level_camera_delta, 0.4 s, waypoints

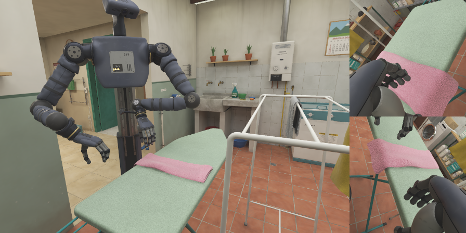R -349 351 726, 8 100 2, 96 -8 27, 50, tips 15 14 124, 21 80 126, 4 79 126, -12 80 122, -28 82 109. L -174 354 923, 3 100 -7, -48 8 87, 64, tips 14 -7 125, 21 -86 126, 4 -86 125, -13 -87 122, -27 -89 109. Camera 1323, -1 23 97, 100 3 0

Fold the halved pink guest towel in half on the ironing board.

R500500500t500500500i499500500m500500500r500500500l499499500 L494509494490493492532t501520498i500483499m500480500r500482500l500486494
